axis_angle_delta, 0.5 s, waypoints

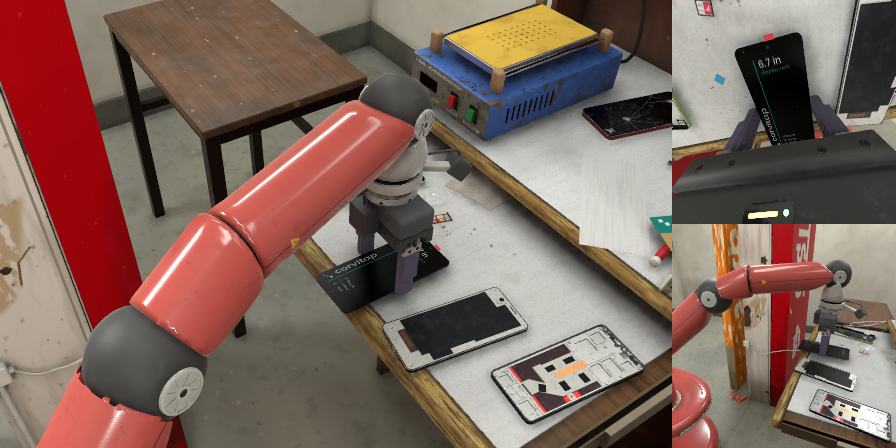R 640 200 22, -1 -1 -100, -1 -100 1, 72. Camera 264 -279 649, 39 62 -68, 84 -54 0

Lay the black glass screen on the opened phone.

position: 0.1 -0.8 1.0; rotation: -0.08 0.30 -0.95 0.3; gripper: 6.9
